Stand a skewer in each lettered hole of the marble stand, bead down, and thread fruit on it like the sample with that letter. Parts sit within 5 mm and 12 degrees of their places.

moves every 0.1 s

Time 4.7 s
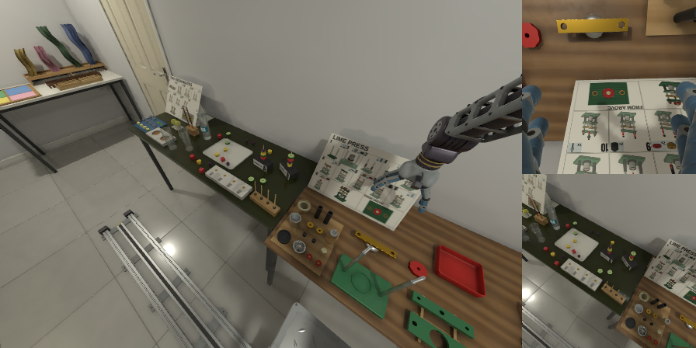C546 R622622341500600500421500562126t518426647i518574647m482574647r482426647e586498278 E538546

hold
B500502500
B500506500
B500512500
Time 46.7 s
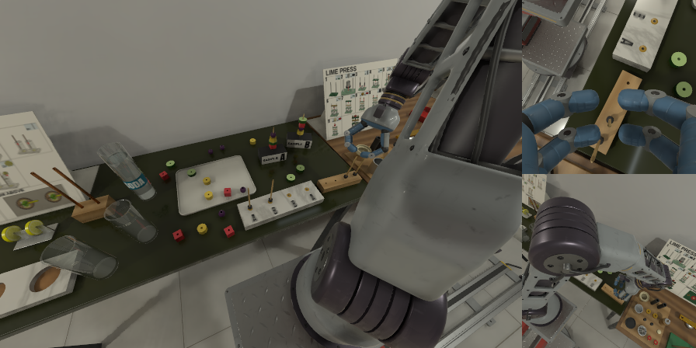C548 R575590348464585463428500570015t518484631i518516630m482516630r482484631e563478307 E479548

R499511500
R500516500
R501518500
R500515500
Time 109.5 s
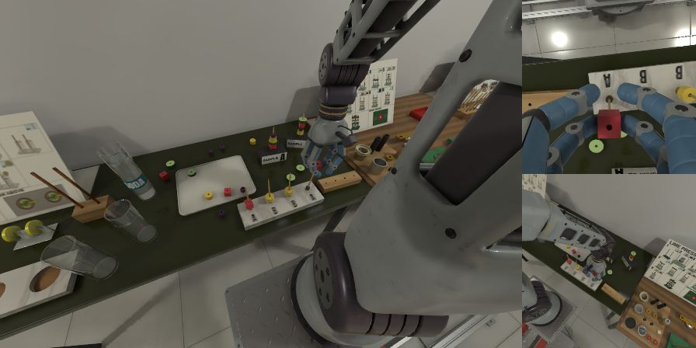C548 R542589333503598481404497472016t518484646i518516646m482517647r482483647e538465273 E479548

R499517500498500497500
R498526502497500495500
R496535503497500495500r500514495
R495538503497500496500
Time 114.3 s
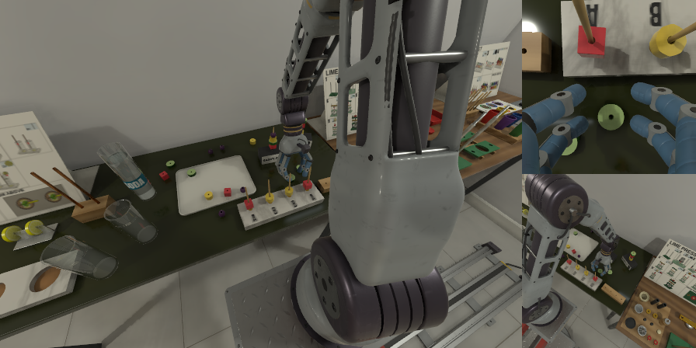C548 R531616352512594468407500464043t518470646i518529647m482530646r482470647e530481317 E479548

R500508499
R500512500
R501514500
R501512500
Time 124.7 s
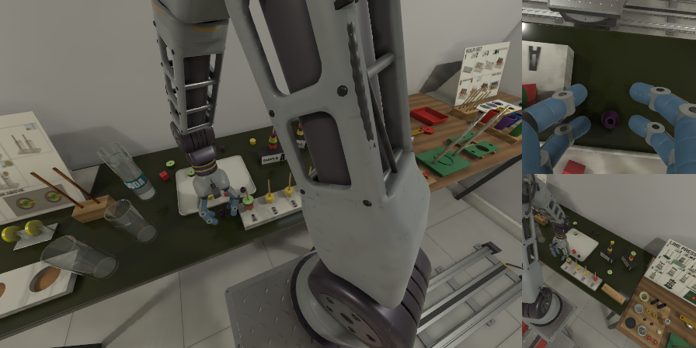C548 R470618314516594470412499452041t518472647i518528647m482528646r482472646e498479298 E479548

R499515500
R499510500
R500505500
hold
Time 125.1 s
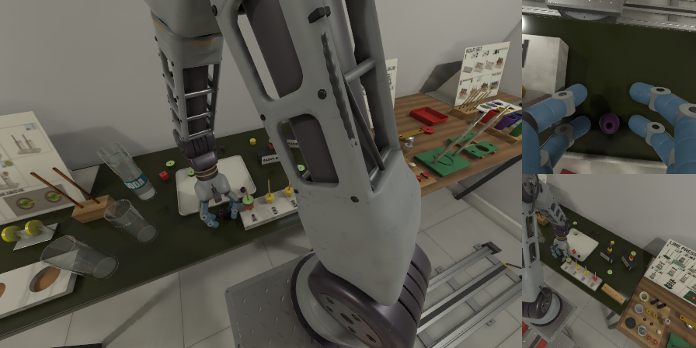C548 R470623314516594470412499452041t518472647i518528647m482528646r482472646e495482301 E479548

hold
hold
hold
Rt500503500i500497500m500498500r500502500
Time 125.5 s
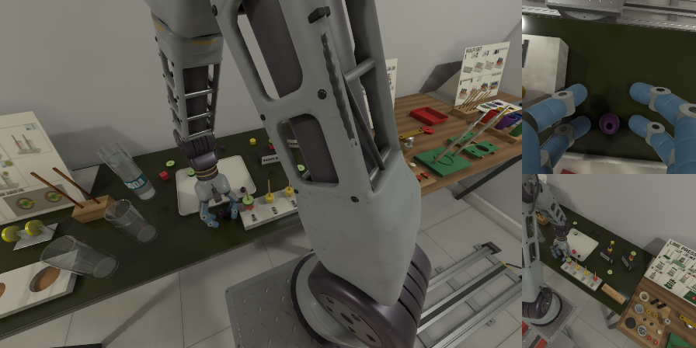C548 R470623314516594470412499452041t518472647i518528647m482528646r482472646e495482301 E479548

Rt500506500i500494500m500494500r500505500
Rt500509500i500491500m500491500r500508500
Rt500507500i500489500m500489500r500510500
Rt500506500i500495500m500495500r500504500
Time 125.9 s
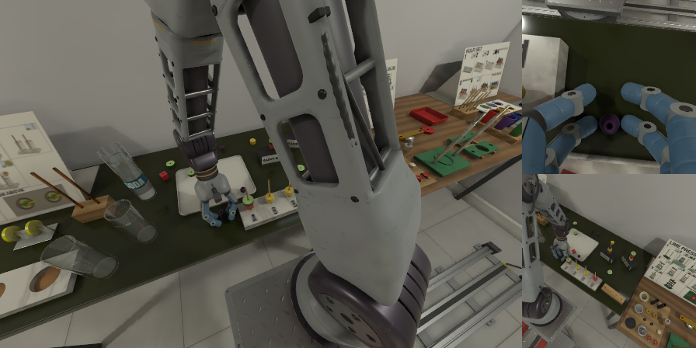C548 R470623314516594470412499452024t518480647i518520647m482520647r482480646e495482301 E479548

Rt500505500i500495500m500495500r500504500
Rt500503499i500497499m500497499r500503499
Rt500504498i500492498m500492498r500507498
R500498500i500493498r500507498
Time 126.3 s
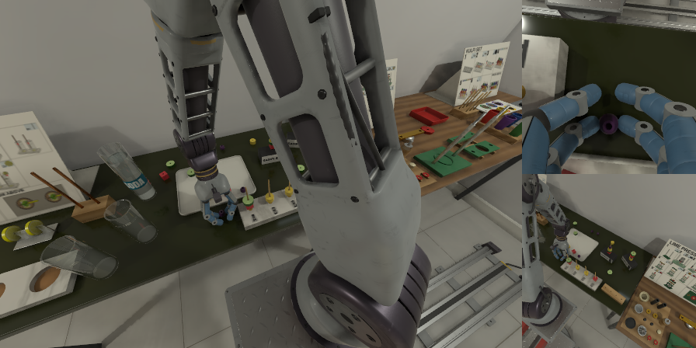C548 R470622314516594470412499452010t518486645i518512646m482516646r482483646e495482301 E479548

R500493500t500503499m500493498r500507498
R500484500
R500470501
R500459501t500496502i500506502m500500501r500501501
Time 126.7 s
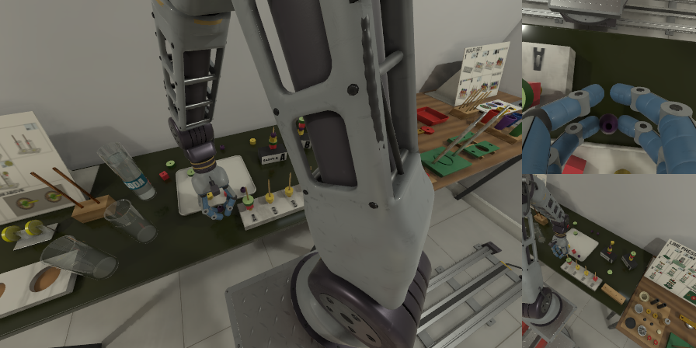C548 R470613314516594470412499452005t518488645i518509645m482516646r482483646e499478297 E479548

R501454501500501500500t500497502r500502501
R504455501m500499500r500503500
R511459502500502499500r500504499
R519465505500503499500m500497499
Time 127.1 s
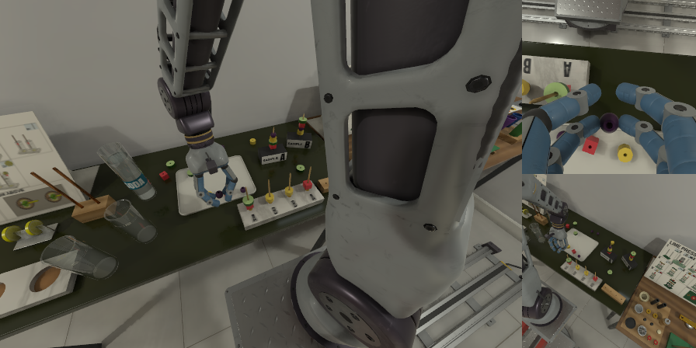C548 R473594315515594470411500455014t518485647i518515647m482517647r482483647e511471287 E479548

R527472508500504500500r500504499
R534478510499504500500m500496499r500504499
R541483514499504499500m500496498
R544487517500504499500r500505499
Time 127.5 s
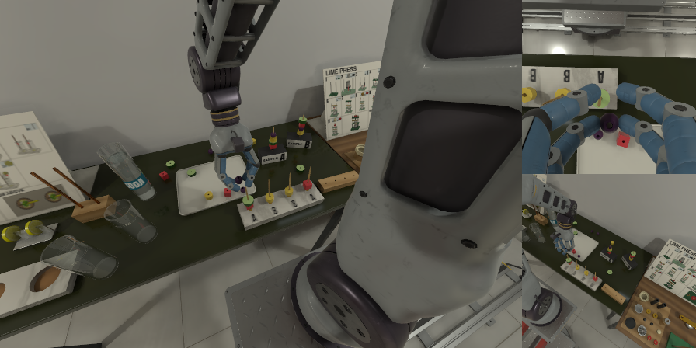C548 R486586319513594468409499459014t518485647i518515647m482517647r482484647e522467281 E479548

R542488516500503499500m500495498
R536490513500503499500
R528498510r500505498
R520506507500501499500m500495499
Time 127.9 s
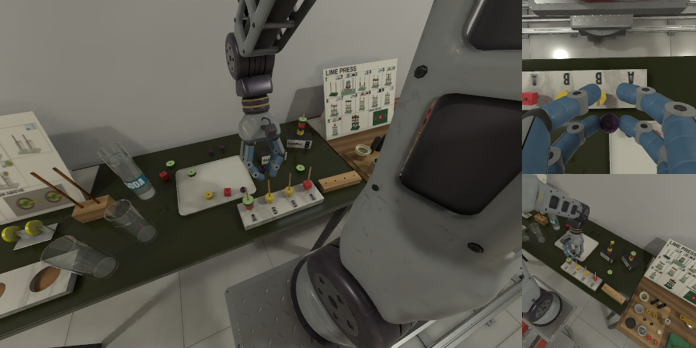C548 R503583325512594468407499464014t518485647i518515647m482517647r482484647e529466278 E479548

R511510504m500494499r500506498
R505509501
R502505500501500500500m500494498r500506498
hold
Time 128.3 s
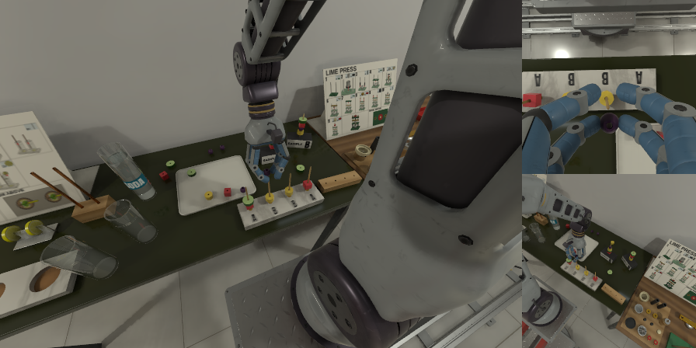C548 R505586326512594468407500464014t518485647i518515647m482516647r482484647e529466280 E479548

Rm500493498
Rm500493498r500506497
Rr500507497
Rm500493497
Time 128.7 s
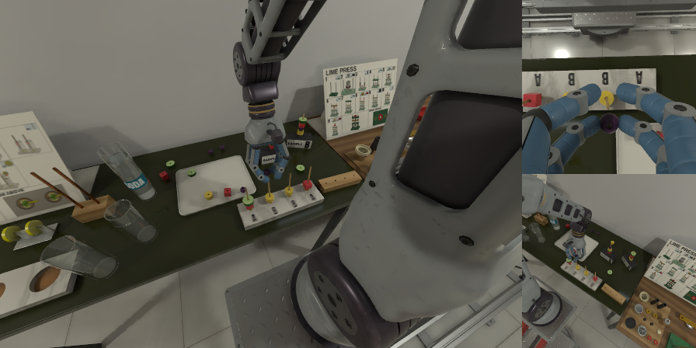C548 R505586326512594468407500464014t518485647i518515647m482516647r482484647e529466280 E479548

hold
hold
Rm500493497
Rm500492497r500508497
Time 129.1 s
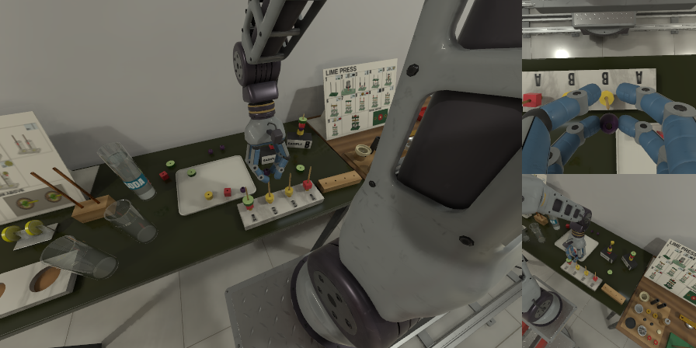C548 R505586326512594468407500464014t518485647i518515647m482516647r482484647e529466280 E479548

R501501498499500498500
R502502495497500496500m500492498
R501504495497500495500
R500504497497500495500
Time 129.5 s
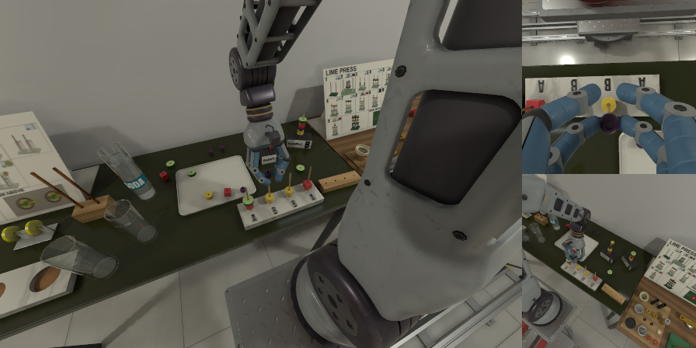C548 R506587324517592465407504464014t518485647i518515647m482516647r482484647e527467281 E479548

R500505499r500508497
R500507500m500491497r500509497
R501511500
R501516500
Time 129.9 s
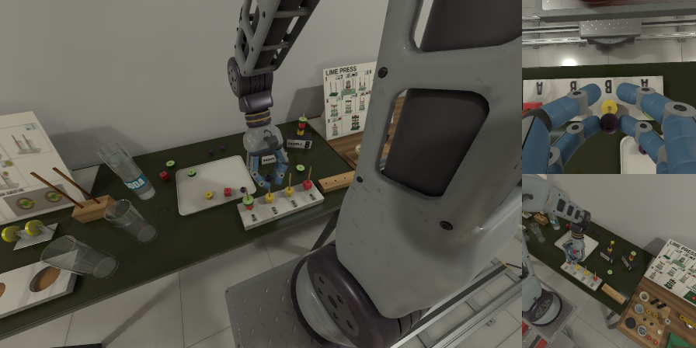C548 R506591324519591464407505464014t518485647i518515647m482516647r482484647e525468285 E479548

R502524499
R502531498
R502532498m500490497
R502527499
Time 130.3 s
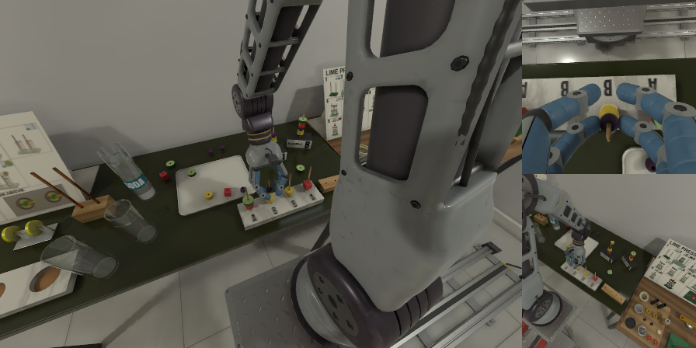C548 R507602323519591464407505464014t518485647i518515647m482516647r482484647e521471293 E479548

R501519499r500510497
R501512499
hold
Rm500490496
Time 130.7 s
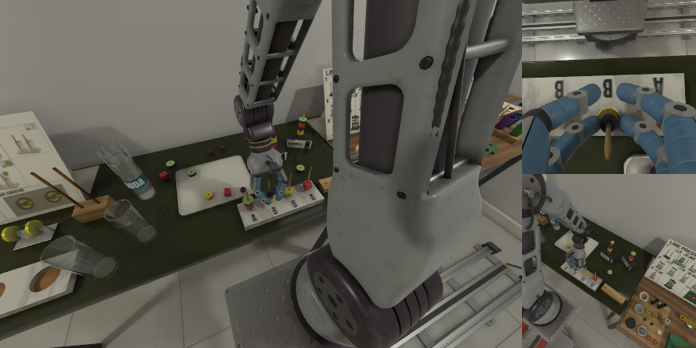C548 R508608323519591464407505464014t518485647i518515647m482516647r482484647e519472297 E479548

R500500500
Rr500511497
Rr500511496
Rt500497500i500503500m500494497r500508497
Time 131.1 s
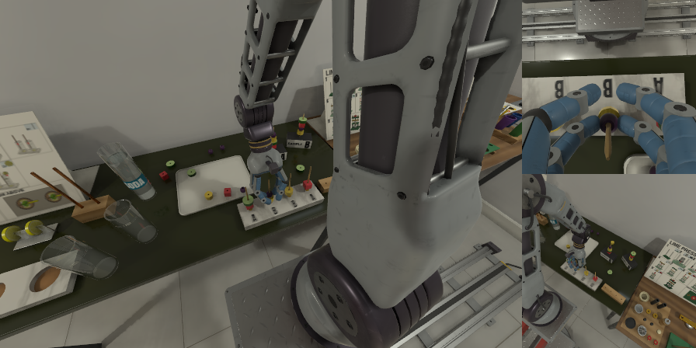C548 R508608323519591464407505464014t518485647i518515647m482515647r482484647e519472297 E479548

Rt500493500i500507500m500498497r500504497
Rt500491500i500509500m500502497r500499497
Rm500503498r500498497
Rm500504499r500497498
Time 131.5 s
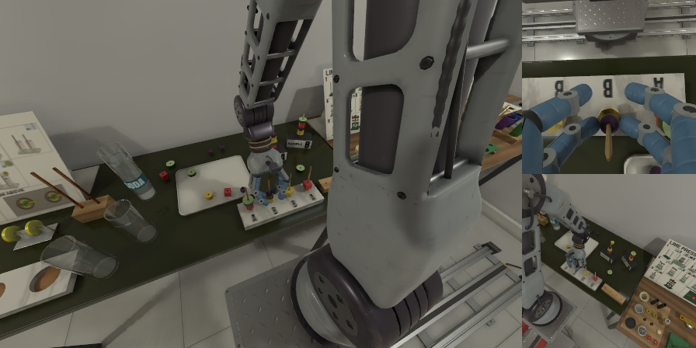C548 R508608323519591464407505464031t518477647i518523647m482518644r482483645e519472297 E479548

Rm500505501r500496500
Rm500505502r500494502
Rm500504502
Rr500497502
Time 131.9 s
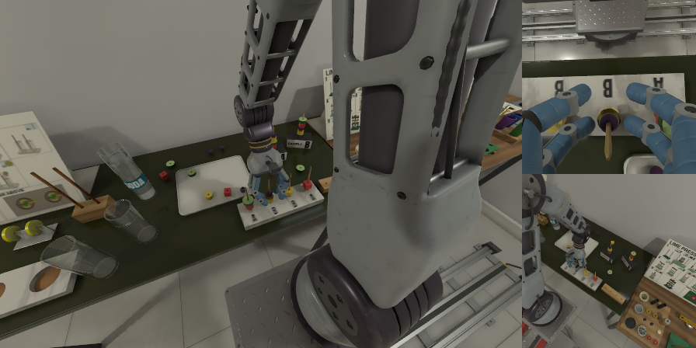C548 R508608323519591464407505464033t518476647i518525647m482523646r482477646e519472297 E479548

hold
hold
R501494500502500504500
R502487499504500507500
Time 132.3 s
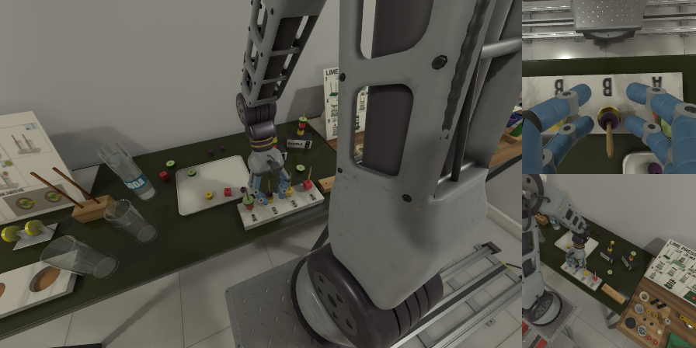C548 R508606323515593466407502464033t518476647i518525647m482524646r482476647e521472296 E479548

R501475498504500506500
R500466499
R499462500
R497465503499501500500
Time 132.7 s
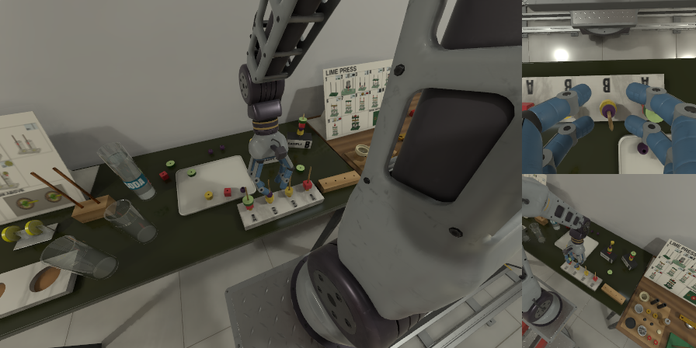C548 R508594322512594469407500464033t518476647i518525647m482524646r482476647e528467282 E479548

R493475508499503499500
R487487515500506499500
R478501524500510500500
R471510531499514500500
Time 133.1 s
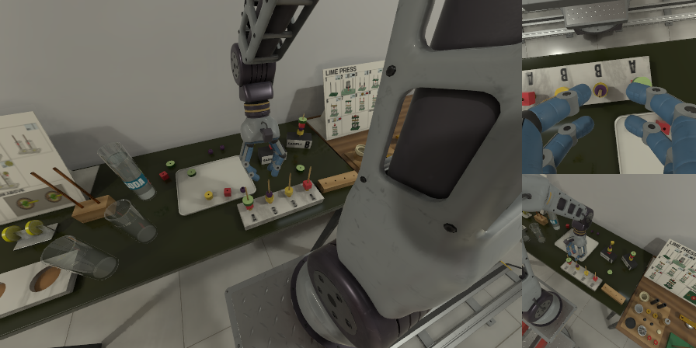C548 R500588331509594467403500475033t518476647i518525647m482524646r482476647e527467284 E479548

R467513536499516500500
R466512536500517500500
R466511536501517501500
R466511537501517501500
